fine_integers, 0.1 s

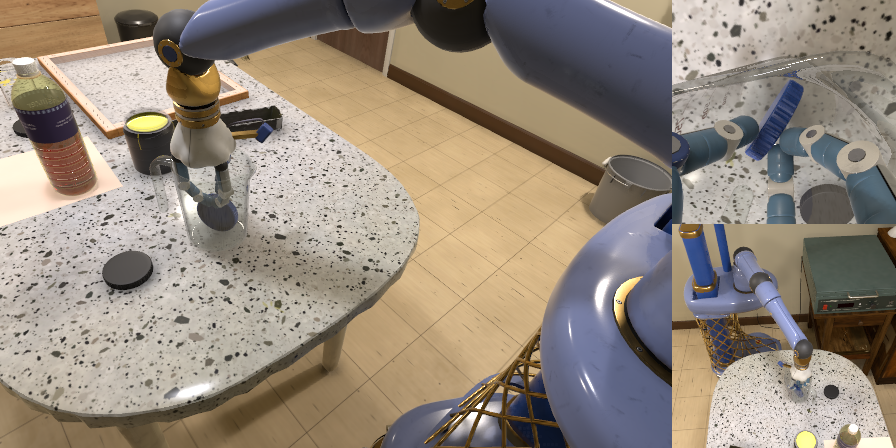R 286 -593 83, -2 -2 -100, 80 60 -3, 12, tips 0 -28 146, 7 2 146, -6 1 146. Camera 508 -92 530, -53 -51 -68, -75 66 9
28631,-59339,8300,-14055,-27959,432,1151,0,-2793,14630,679,156,14561,-633,82,14631

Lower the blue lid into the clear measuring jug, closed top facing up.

29073,-58985,8521,-14261,-28351,-1051,1562,0,-3076,14572,716,406,14595,-721,361,14690
